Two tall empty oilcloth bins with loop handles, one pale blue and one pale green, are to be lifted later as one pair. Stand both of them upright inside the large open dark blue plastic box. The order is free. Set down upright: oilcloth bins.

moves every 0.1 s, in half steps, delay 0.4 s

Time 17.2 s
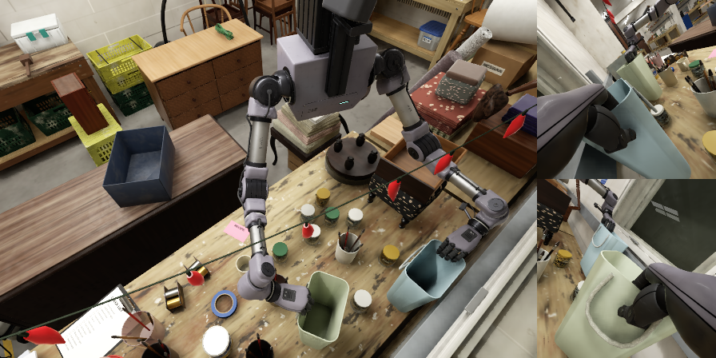C553 R518753317534594495593465486000t516540623i521553625m505550625r489547622l472548609e474712400 L645754359470593480578536551000t516464623i521451625m505453624r489454621l471449608e638710446

R514414510 L446434546497492503500t504465482i498520489m500509494l500501500
R518424511499502498500 L439442556499490504500
R518434511499504498500 L442444563497490503500
R514446510501504498500 L447446567497490503500
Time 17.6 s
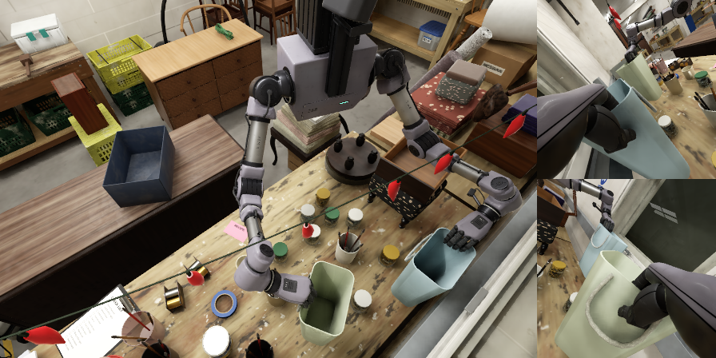C553 R518731318534594494593466485000t515540623i521553625m505550625r489548622l472548609e470710400 L641734362470593479577536553000t516464623i521451625m505453624r489454621l471448609e640713455

R513452507501504498500 L450444570499490504500
R511458505501504498500 L458448565499490502500
R509468505499504498500 L466454559498492501500
R508474502 L472460551497494503500
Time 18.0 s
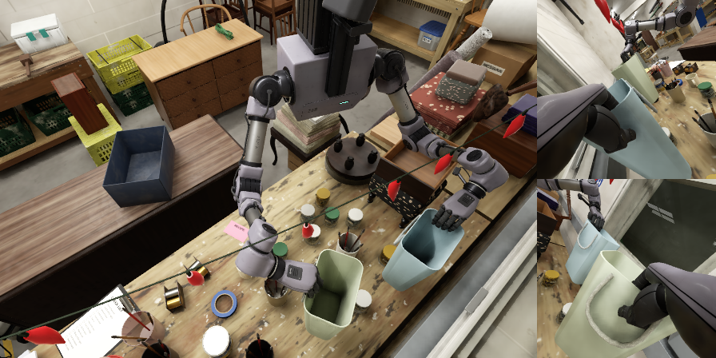C553 R522716321534594493592465482000t515540623i521553625m505550625r489548622l472548609e470709399 L629722375472593477572536559000t516464623i521451625m505453624r489453621l471449609e642718472

R506482502501502498500 L478470538497496503500
R502488501 L486480521
R500494500 L494490509
hold
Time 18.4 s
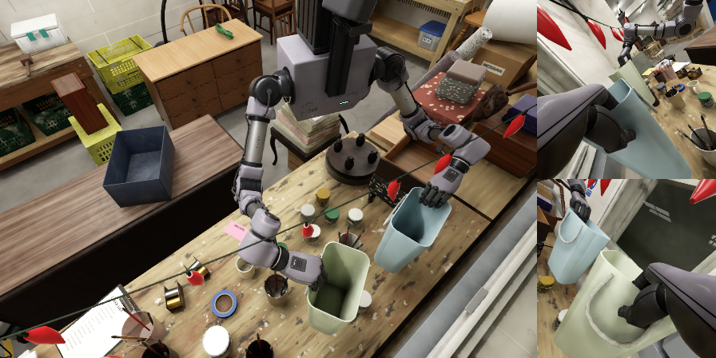C553 R524708322534594492591465480000t515540623i521553625m505550625r489548622l472548609e471709398 L620711390474593475568536564000t516464623i521451625m505453624r489453621l471449609e650715487

R501498498499500498500
hold
R500498500
hold
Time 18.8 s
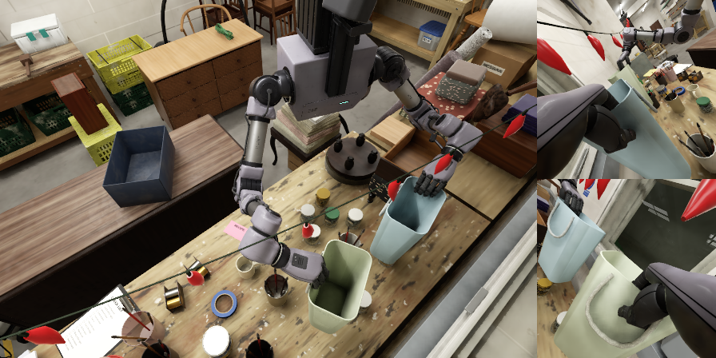C553 R524706322534594492591465479000t515540623i521553625m505550625r489548622l472548609e471708397 L617708394474593474567537565000t516464623i521451625m505453624r489453621l471449609e653712491

L501498498498498501500
R500498500 L501500498
L501500498498500501500
R500498500
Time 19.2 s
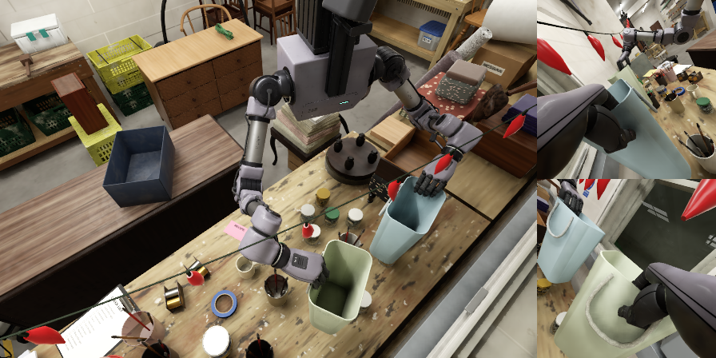C553 R525706322535593492591464479000t515540623i521553625m505550625r489548622l472548609e471709398 L617708394473593474567537565000t516464623i521451625m505453624r489453621l471449609e653712491

hold
hold
B499499499
B496496497
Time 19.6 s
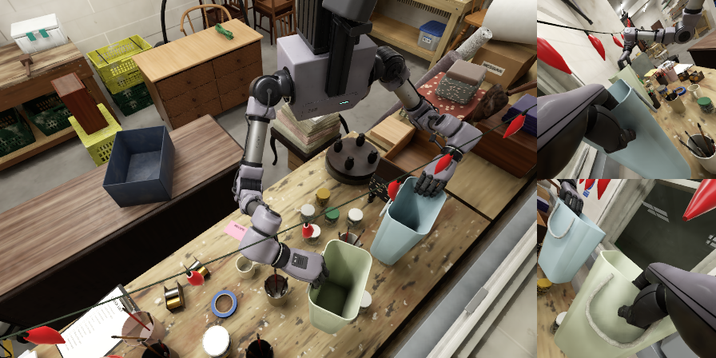C553 R525706322535593492591464479000t515540623i521553625m505550625r489548622l472548609e471709398 L617708394473593474566537565000t516464623i521451625m505453624r489453621l471449609e653712491

B492492493
B488488489
Lm500510494r500503499l500501500 B484483485
B481479481
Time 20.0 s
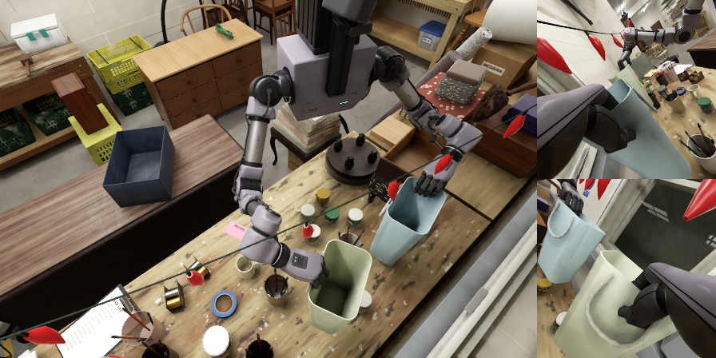C553 R524706323535593492591464479000t515540623i521553625m505550625r489548622l472548609e470709398 L617708394473593474566537565000t516464623i521451625m505453624r489453621l471449609e653712491

B477476477
B473473474
B470470471
B466466467
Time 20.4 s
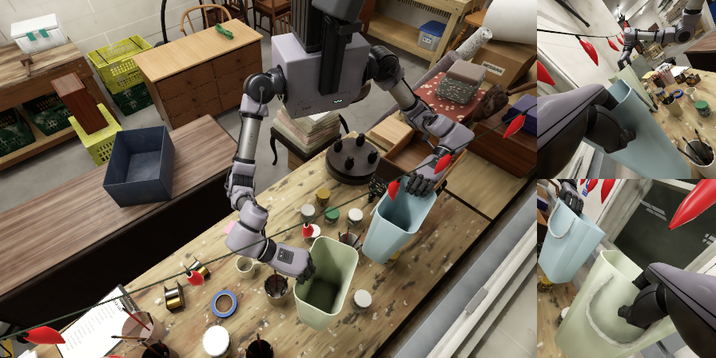C553 R510706327535593491590464475000t515540623i521553625m505550625r489548622l472548609e457709406 L606708395472593475569537562000t516464623i521451625m505453624r489453622l471449609e644712490

B462463464
B460461463
B458458460
Rt504534482m500491495r500494497 Lm500511493r500504498l500501500 B456457458
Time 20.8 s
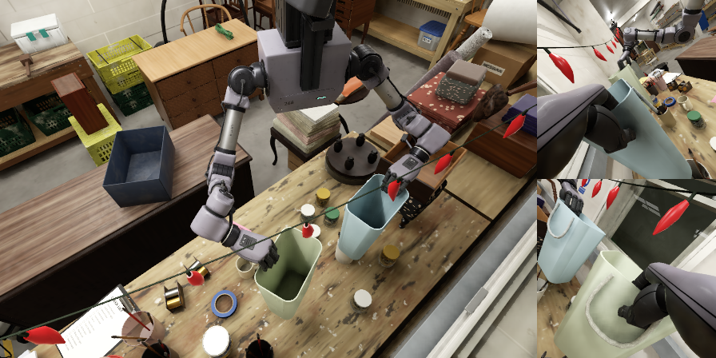C553 R483706338534593488588464468000t515540623i521553625m505550625r489548622l472548609e435709422 L583708398471593477574537556000t516464623i521451625m505453624r489453622l471450609e628712490

B453454456
B450452454
B449451452
Ll500501500 B448450451
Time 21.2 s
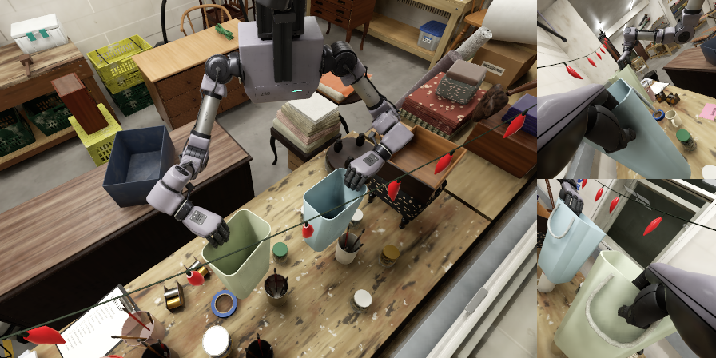C553 R444706358532593484583464458000t515540623i521553625m505550625r489548622l472548609e406709448 L551708405468593481580537547000t516464623i521451625m505453624r489453622l471450609e606712492

B449450452
B449450452
Ll500502499 B448450451
B447449450
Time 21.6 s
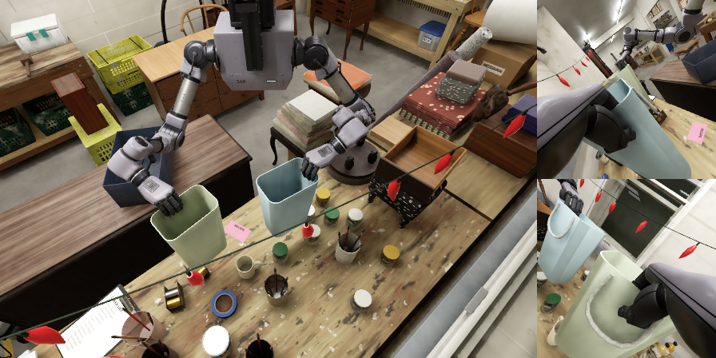C553 R401706389529593479576464446000t515540624i521553625m505550625r489547622l472548609e376709484 L514708420466593486586537535000t516464623i521451625m505453624r489454622l471451609e580712498

B447449450
Ll499500500 B449450452
B451453454
B452454455
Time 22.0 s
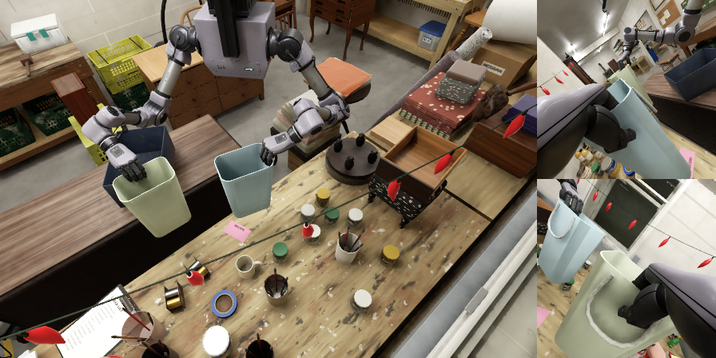C553 R362706427526593475567464435000t515540624i521553625m505550625r489547622l472548609e351709525 L478708441464593491590537522000t516464623i521451625m505453624r489454622l472452609e554712508

B453455456
B456456458
B459459461
B461462463
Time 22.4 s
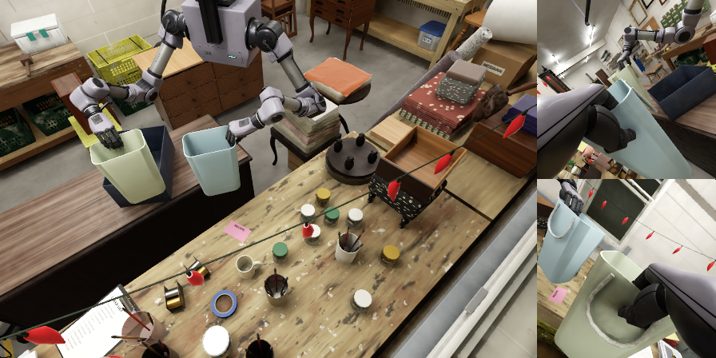C553 R329706469522593472557464426000t515540624i521553625m505550625r489547622l472548609e332709567 L446708466463593496592537509000t516464623i521451625m505453624r489454622l472452609e532712521

B465465466
B468468469
B472471473
B474474476
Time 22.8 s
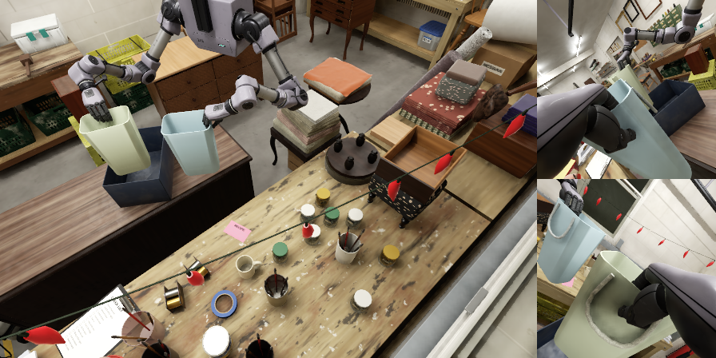C553 R305706509518593469548464420000t515540624i521553625m505550625r489547622l472548609e322709605 L421708491463593501593537497000t516464623i521451625m505453624r489454622l472451609e514712535

B478478479
B482482482
B487486487
B490490491
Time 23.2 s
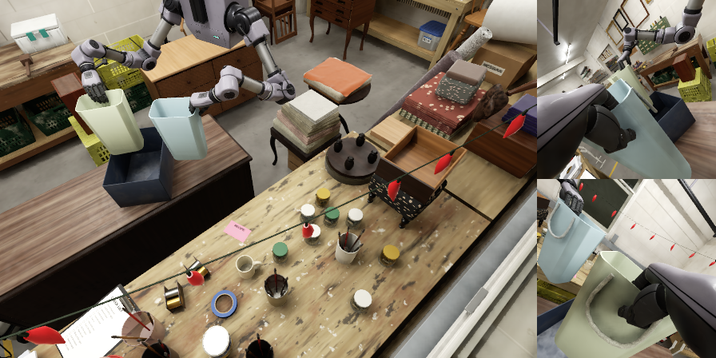C553 R292706540516593468540464416000t515540624i521553625m505550625r489547622l472548609e317709632 L406709512463593505592537488000t516464623i521451625m505453624r489454622l472451609e503712546

B494494494
hold
hold
hold
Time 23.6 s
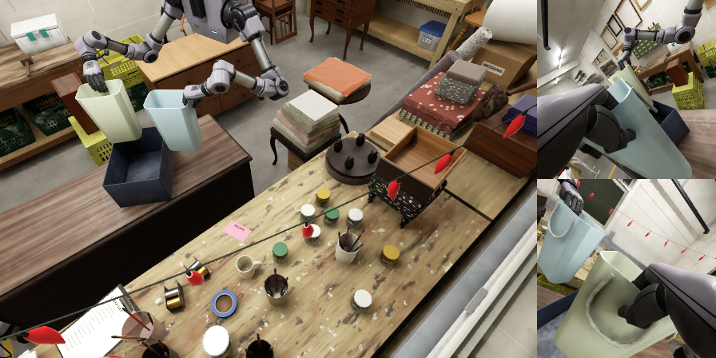C553 R286706557514593467536464414000t515540624i521553625m505550625r489547622l472548609e316709646 L398708523463593506591537484000t516464623i521451625m505453624r489454622l472451609e497712551

Lt504466483
hold
hold
R504498499 L480498490499498502500
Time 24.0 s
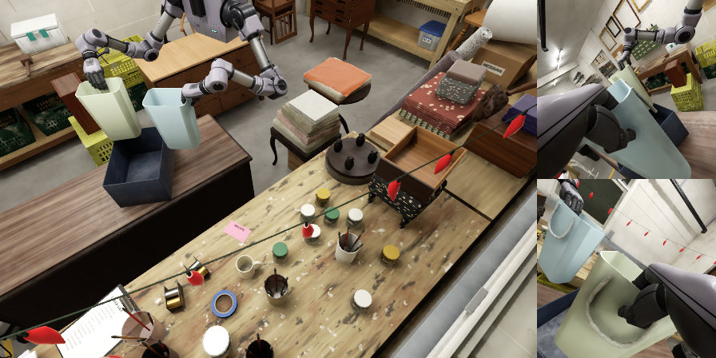C553 R285706559514593467535464413000t515540624i521553625m505550625r489547622l472548609e316709647 L397708524463593506591537483000t516464623i521451625m505453624r489454622l472451609e497712552

R509500496 L456498478499496502500
R512498493 L434498470499494502500
R517500492498502499500 L421498462499494502500
R519502493 L409498459499494502500
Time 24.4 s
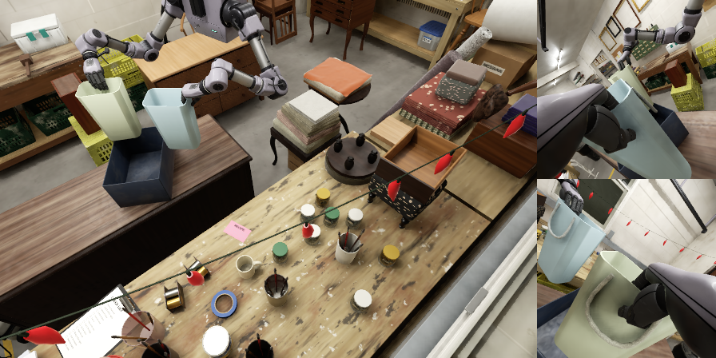C553 R286706559514593467535464413000t515540624i521553625m505550625r489547622l472548609e316709647 L397709524463593506591537483000t516464623i521451625m505453624r489454622l472451609e493715552

R521502491 L406498458499492502500
R525502490 L402498457499492502500
R525500490498502499500 L400498457498492501500
R526500488 L402498457498490501500
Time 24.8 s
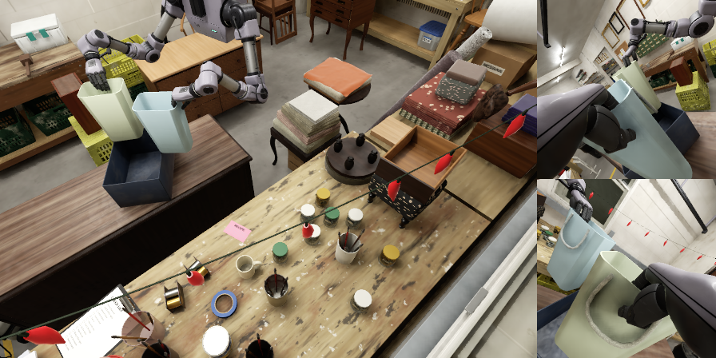C553 R289707558513593467534464413000t515540624i521553625m505550625r489547622l472548609e319711646 L382709517463593506592538487000t516464623i521451625m505453624r489454622l472451609e460724556

R524504488 L402500457497490503500
R526510488 L402504457497492503500
R528518489500502500500 L405514460497492503500
R523542490 L419540464497492503500
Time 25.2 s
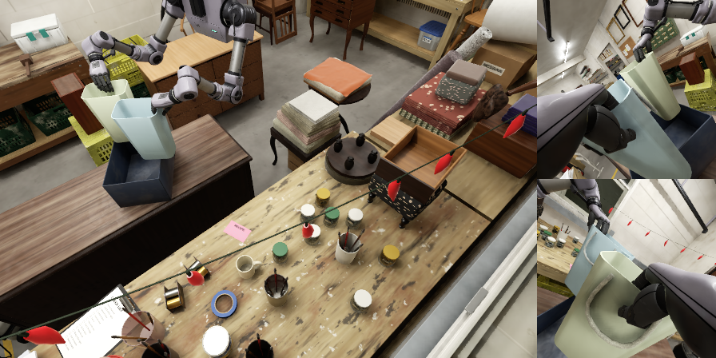C553 R294708556513593466533464413000t515540624i521553625m505550625r489547622l472548609e323714643 L361709508463593504593537493000t516464623i521451625m505453624r489454622l472451609e432718558

R519568493 L439566471497492503500
R511588497 L467586485
R504600499 L487600493
R500604500 L499606496
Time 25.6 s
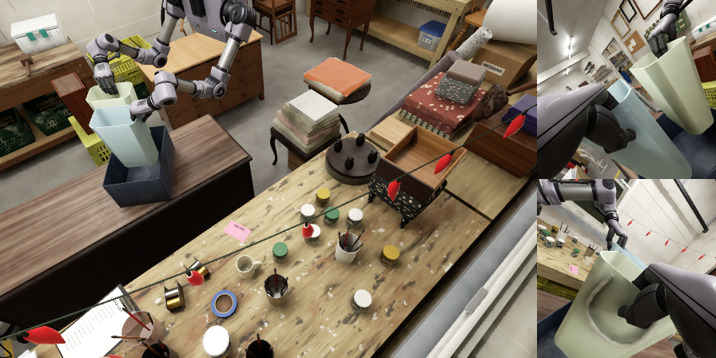C553 R300711553513593467533464412000t515540624i521553625m505550625r489547622l472548609e330718641 L340713499463593502593537498000t516464623i521451625m505453624r489454622l472451609e417710557

R500602500 L503604497
R498592499 L503596497
R498582499 L503586497
R498570499 L501570496
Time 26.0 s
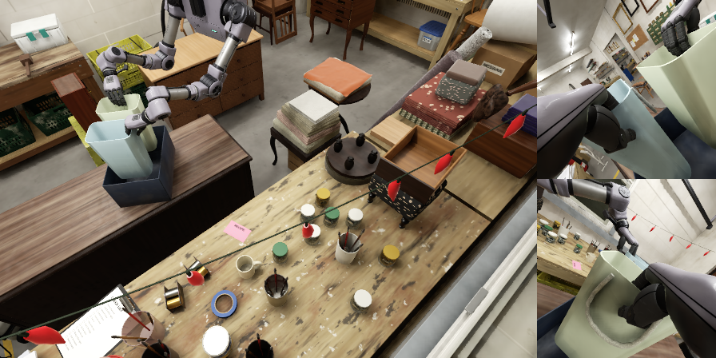C553 R302732553513594467533465412000t515540624i521553625m505550625r489547622l472548609e338723644 L333733497463593501593537499000t516464623i521451625m505453624r489454622l472451609e418711559

R500558500 L501558496
R500542500 L501544498
R499532498 L501534498
R499520498 L501522498
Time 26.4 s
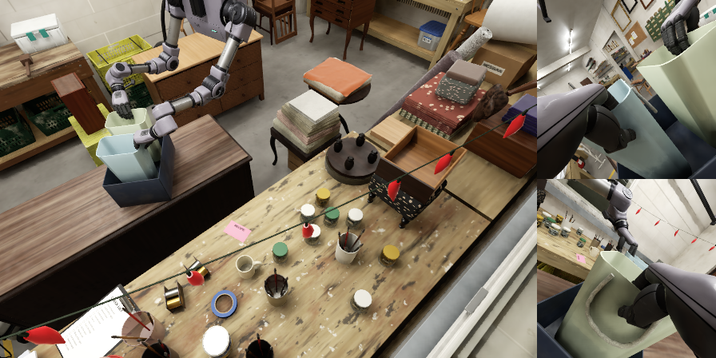C553 R302752553513594467533465412000t515540624i521553625m505550625r489547622l472548609e341725646 L333753496462593501593538500000t516464623i521451625m505453624r489454622l472451609e420713559

R500512500 L500514500
R500506500 L500506500
hold
hold
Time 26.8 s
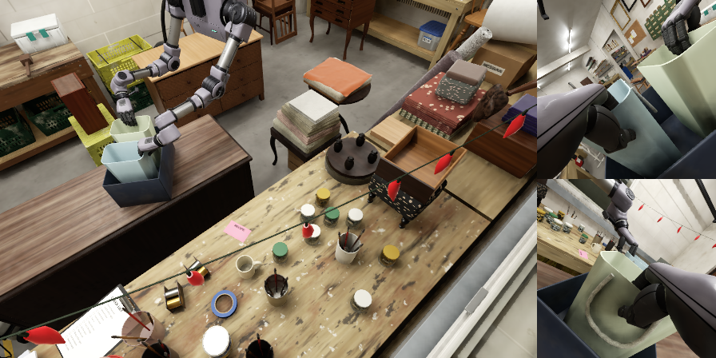C553 R302762553513594467533465412000t515540624i521553625m505550625r489547622l472548609e342725645 L333763496462593500593538500000t516464623i521451625m505453624r489454622l472451609e420712557

hold
R500498500 L500498500
hold
hold
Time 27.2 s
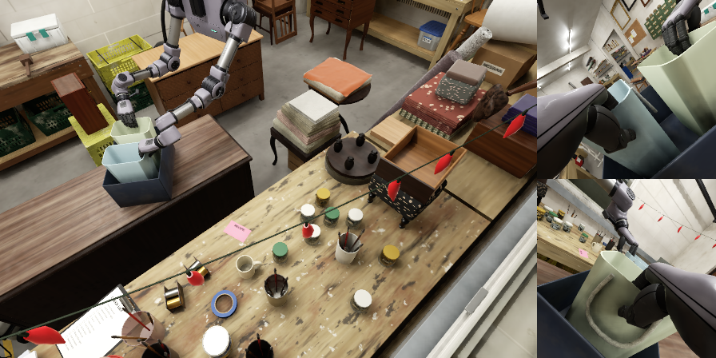C553 R302763552513593467533464412000t515540624i521553625m505550625r489547622l472548609e342725645 L333763496462593500593538500000t516464623i521451625m505453624r489454622l472451609e420712557

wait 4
Rt504533482m500492495r500494496l500499500
Rt504532484i498478489m500493496 Lt504468485i498519490r500503498
R500500500500500500500t502516494i499489496m500496498r500497499 L500500500500500500500t502484494i499509496m500505497r500501499
Rt499500500i500501500m500500501r500500501l500501500 Lt499500500i500499500m500500501r500500501
Rt500499500m500501500r500501500 Lt500501500m500499500r500499500l500499500
Rl500502500
Rt500500499i500500499m500501499r500501499 Lt500500499i500500499m500499499r500499499l500498500
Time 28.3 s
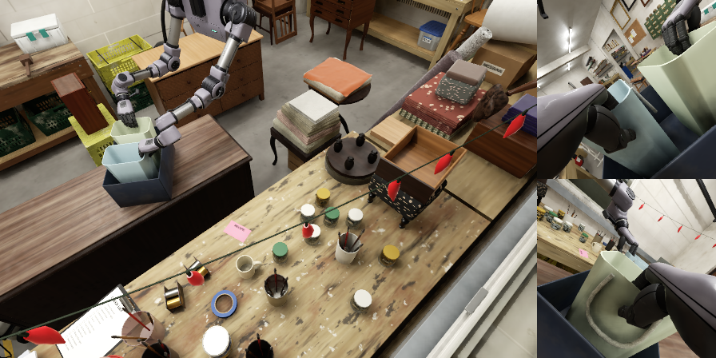C553 R302763553513594467533465412000t516540624i521553625m505550625r489547621l472548609e342725645 L333763496463593500593537500000t516464623i521451625m505453624r489454621l472451609e420711557

Rt500499499i500501499m500501499r500502500l500502500 Lt500501499i500499499m500499499r500498500
Rt500495500i500505500m500506500r499506500l499505500 Lt500504500i501494500m500494500r499494500l499495500
Rt499490500i501509500m500511500r499508500l497515501 Lt499509500i501486500m500487500r499488500l498490500
Rt499490501i501512500m500512501r499516500l497517501 L500500500t499509501i501485501m500486501r499485500l497488501
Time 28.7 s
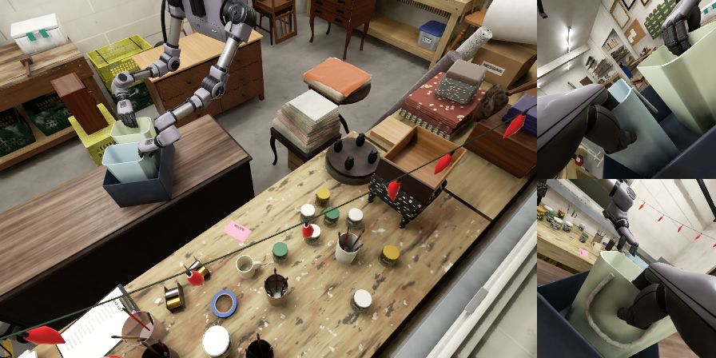C553 R302763552513594467533465412001t516537624i521555626m505552625r489549622l471549609e342725645 L333763496463593500593537500001t516466624i521449625m505451625r489452622l471450609e420712557

Rt500494501i501507500l498512500 Lt500505501i501490501m500489501
Rm500504500 Lt500500501r499493500l498492500
Rt500501500i500499500m500501500r500502500 Li500500501
R500492500t500498500i500502500m500504500r500503500l499503500 L500494500t500501500i500497500m500496500r500495500l499494500
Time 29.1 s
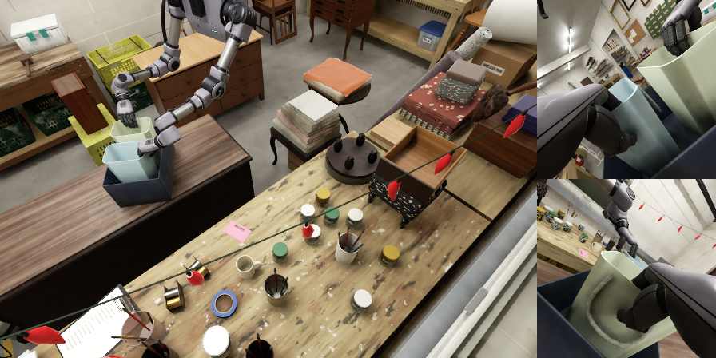C553 R302763553513594467533465412015t515531624i522562625m505560625r488556622l469559610e342725645 L333763496462593500593538500016t515472623i522440624m505442624r488443621l470443609e420712557

R500482500499500502500t500494500i501506500m500507500r499506500l499506500 L500486500t500506500i501494500m500493500r499492500l498492500
R500468500t500490500i501509500m500510500r499509500l498509500 L500470500t500509500i501491500m500490500r499490500l498490500
R500450500t500489500i501510500m500510500r499511500l498510500 L500452500t500511500i501489500m500489500r499489500l498490500
R498434499t500489500i501511500m500511500r499511500l498510500 L500436500t500511500i501489500m500489500r499489500l498490500
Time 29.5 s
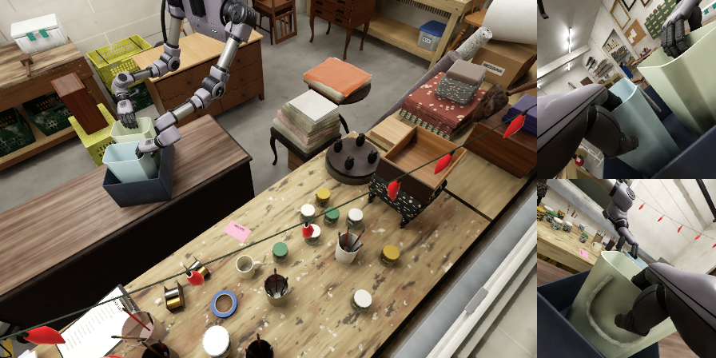C553 R302763553513594467533465412024t515527624i522567625m505566625r487567622l468567609e342725645 L333763496462593500593538500026t515474624i522433626m505434625r488434622l468433609e420712557

R500424500t500491500i501509500m500509500r499509500l499506500 L498422501t500508500i501492500m500492500
R505416505m500505500l499504500 L502414507l499496500
R510412515i500502500l499503500 L510412515
R520420526 L520422526
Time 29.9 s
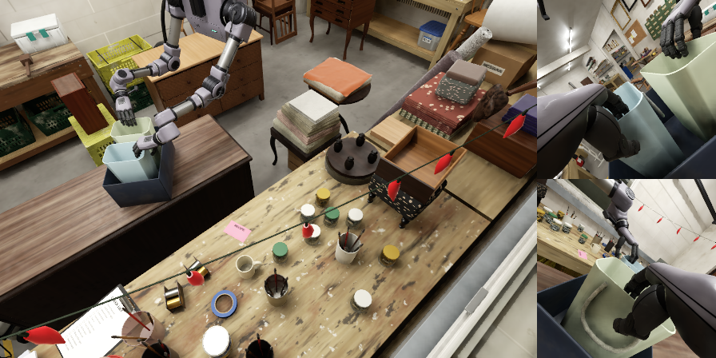C553 R302754553512594467533465412045t515517624i523577625m505577625r486578622l465578609e341725646 L333755496462593500593538500047t515485624i523422626m505422625r486422622l465421609e420713559

R527430532 L524432533
R527450532 L525448531
R520464526 L520462526
R514478516 L512478518
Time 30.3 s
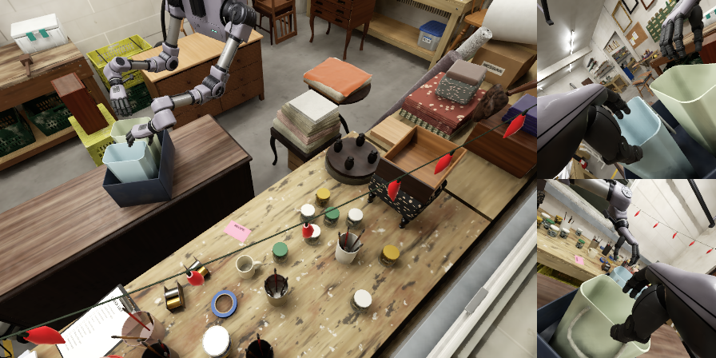C553 R303735555511594467533465412059t515510624i524584625m505584625r486585622l464584609e339725648 L335736498462593500593538500059t515491624i524416626m505416625r486416622l464416609e419714563

L504492507
hold
hold
hold
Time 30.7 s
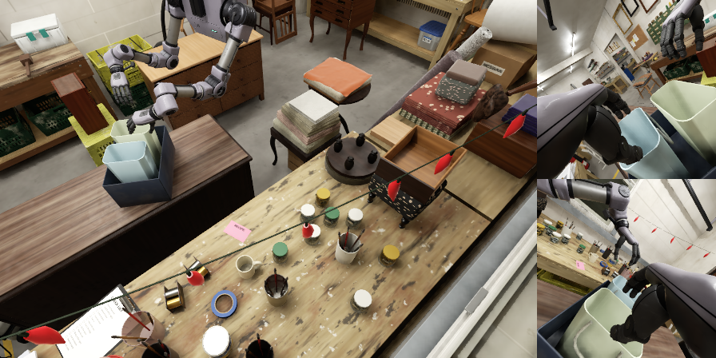C553 R308725561511594467533465412059t515510624i524584625m505584625r486585622l464585609e339725652 L340726505462593500593538500059t515491624i524416626m505416625r486416622l464416609e420717567

hold
hold
hold
hold
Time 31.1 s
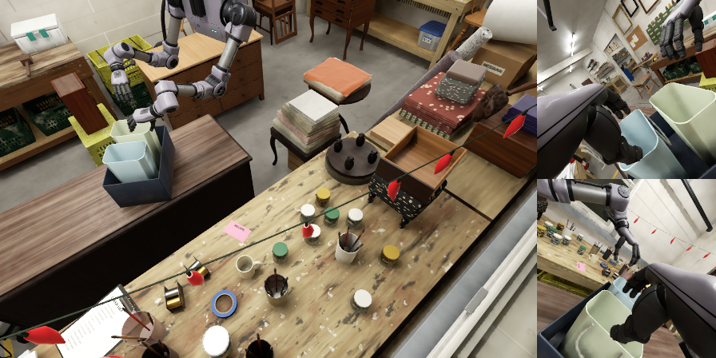C553 R309725561512594467533465412059t515510624i524584625m505584625r486585622l464585609e339725653 L340725505462593500593538500059t515491624i524416626m505416625r486416622l464416609e420717567

hold
hold
hold
hold
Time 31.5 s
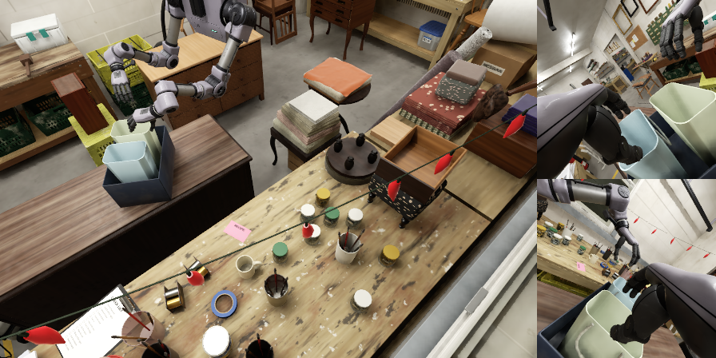C553 R309725561512594467533465412059t515510624i524584625m505584625r486585622l464585609e339725653 L340725505462593500593538500059t515491624i524416626m505416625r486416622l464416609e420717567

hold
hold
hold
hold
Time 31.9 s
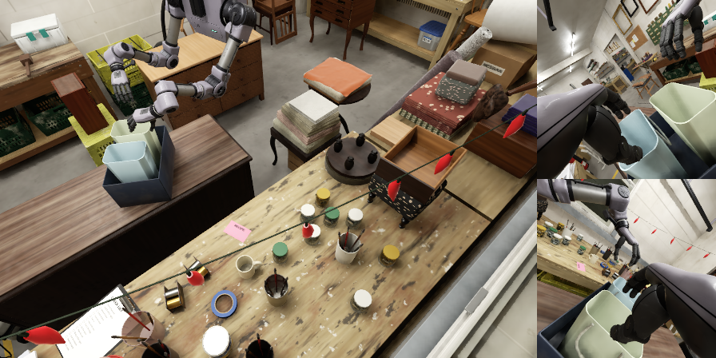C553 R309725561512594467533465412059t515510624i524584625m505584625r486585622l464585609e339725653 L340725505462593500593538500059t515491624i524416626m505416625r486416622l464416609e420717567

done
